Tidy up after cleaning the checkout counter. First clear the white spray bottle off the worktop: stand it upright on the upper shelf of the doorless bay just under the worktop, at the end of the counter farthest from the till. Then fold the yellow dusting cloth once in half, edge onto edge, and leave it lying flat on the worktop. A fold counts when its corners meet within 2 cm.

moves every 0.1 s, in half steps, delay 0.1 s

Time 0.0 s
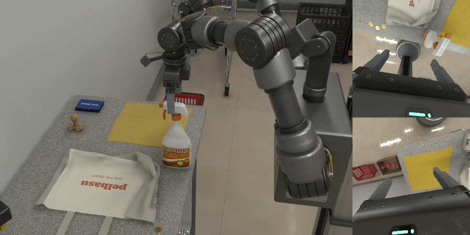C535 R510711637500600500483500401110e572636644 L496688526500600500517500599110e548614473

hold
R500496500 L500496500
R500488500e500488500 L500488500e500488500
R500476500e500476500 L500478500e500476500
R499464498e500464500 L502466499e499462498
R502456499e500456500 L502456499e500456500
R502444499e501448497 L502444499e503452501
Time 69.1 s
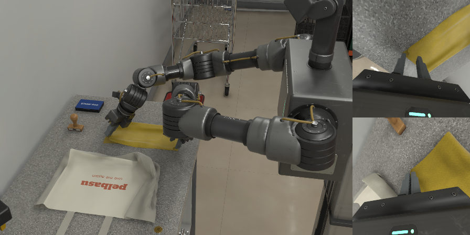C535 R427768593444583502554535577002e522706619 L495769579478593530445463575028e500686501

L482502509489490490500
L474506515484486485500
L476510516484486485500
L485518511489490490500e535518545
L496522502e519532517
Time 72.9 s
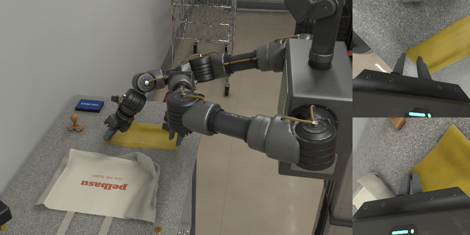C535 R426772591444583502554534577015e522707615 L495765577485597517435477572030e504684506

hold
R501500502
R501496502
R500490500
R500484500500500500503
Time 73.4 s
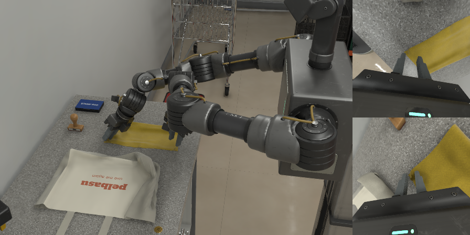C535 R426772591444583503554534577019e522707616 L495765577485597517435477572030e504684506

R500476500
R502470499500500500508
R502460499
R504456498
R502460499
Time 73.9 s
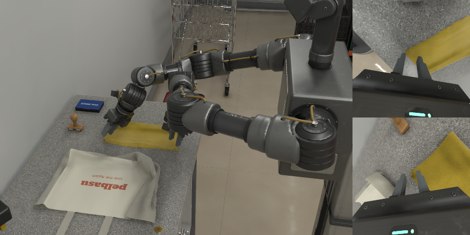C535 R426765591444583503554534577027e521704617 L494765577485597517435477572030e504684506

R502470499
hold
R503494501500500500503
hold
R500500500
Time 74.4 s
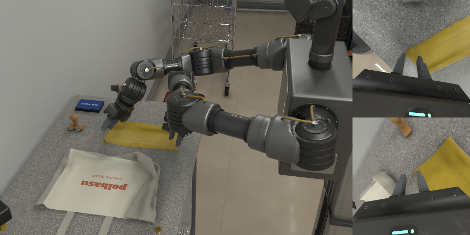C535 R427760591444583502554534577028e521701618 L494765577485597517435477572030e504684506

hold
hold
hold
R503504501493502499469
R504508503485506496500
R505516506474512492500
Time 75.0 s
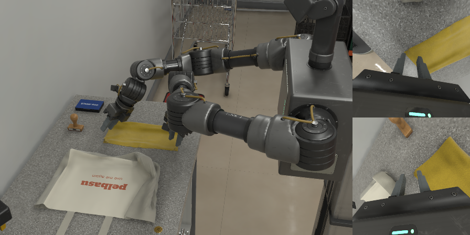C535 R427760591444583502554535577030e521702618 L494765577485597517435477572030e504684506

R503516505467516491500
R503520507463518491500
R505518506463518491500
R505520506466518490500
R504520505472514491500
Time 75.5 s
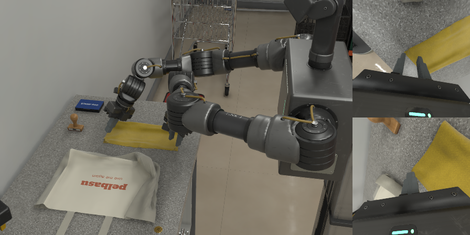C535 R428764592449585486565548558000e522704619 L494765577485597517435477572030e504684506

R501520502480510494500
R501522502
R500522500
R502524499500500500500
R497520495
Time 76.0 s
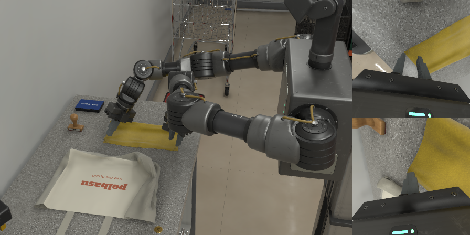C535 R428769593452585477572553546000e522706618 L494765577485597517435477572030e504684506

R492514493
R488506488
R487500486
R487500486
R485500487
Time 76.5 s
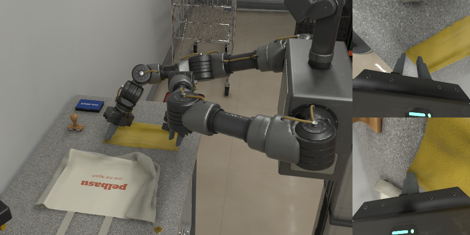C535 R426772591452584477571553545000e521706614 L494765577485597517435477572030e504684506

R485500487
R485500487
R490502489
R491502491
R496502495
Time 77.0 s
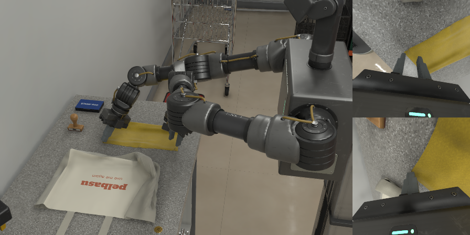C535 R423773588452585477571553546000e517702607 L494765577485597517435477572030e504684506

R496502497
hold
hold
R500502500
hold
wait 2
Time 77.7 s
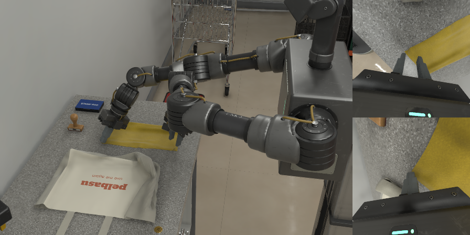C535 R422773588451584477571553546000e516701604 L495765577485597517435477572030e504684506

R500498500
R500496500
R500490500
R500484500500500500510
R503474501503502501500
R504468500504504503523
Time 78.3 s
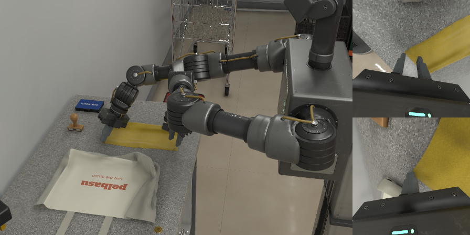C535 R422771588452585478572553546000e516701606 L494765577485597517435477572030e504684506

R507460501507506506500
R508456503510506506514
R506460504510506506500
R505472502506504504500
R502486499
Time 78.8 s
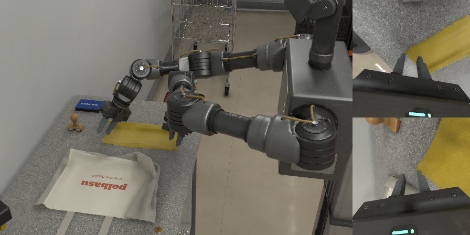C535 R424762588447584486571553546030e520703615 L495765577485597517435477572030e504684506

hold
R500498500500500500500
hold
hold
hold
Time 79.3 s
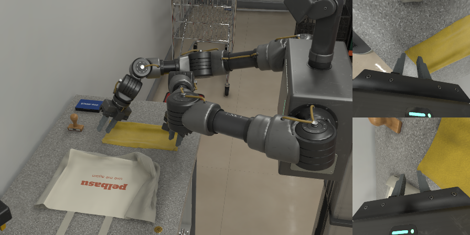C535 R424761588447584486571553546030e520703616 L494765577485597517435477572030e504684506

R502492499501500502506 L499490498502500499506
R506480499501500502521 L499478498504502500521
R512460503500500504500 L500460496508506498500e480472472
R520444504501500506529 L500446491513510498522e471458458
R529432510502500513500 L499434480516514497500e461454432
R539428517503500516523 L498428468521516497523
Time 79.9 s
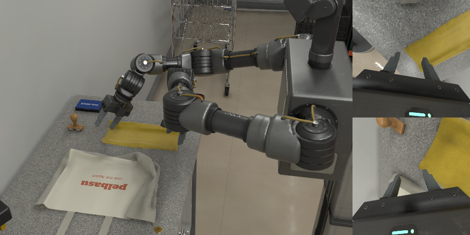C535 R426754589444582487570555546065e522702620 L494759576486597522437474573065e500680502

R545428525504500518500 L496428453524518495500
R547426529503500521521 L492426446526520494521
R550430530503500521500 L492432442526520494500
R547438529502500519507 L494436445524520495508
R535450523502500514500 L496452460521516497500
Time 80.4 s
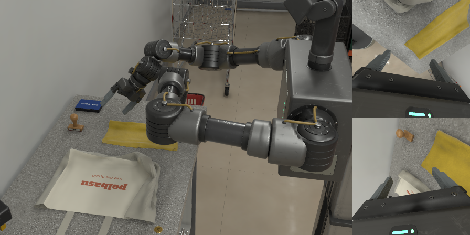C535 R436737594432573489561564547104e532705636 L493742566494591542447461576104e490673477

R525466515502500510500 L496466473514510498500
R512484507 L498486487
L498494496
hold
hold
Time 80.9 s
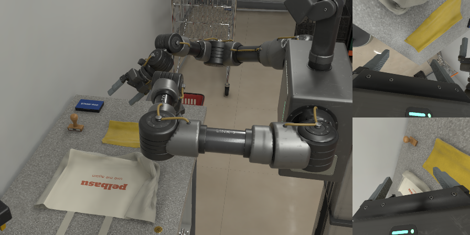C535 R442730598427568491556567548110e537704642 L492734560499586551452454575110e488673463

hold
hold
hold
hold
hold
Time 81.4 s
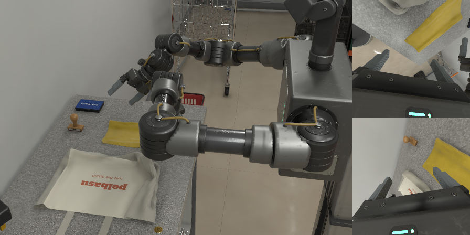C535 R442730598427568490556567548110e536704642 L492734560499586551452454575110e488673463

hold
hold
hold
hold
hold
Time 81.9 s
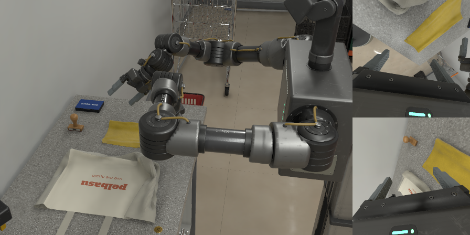C535 R442730598427568490556567548110e536704642 L492734560499586551452455575110e488673463

done
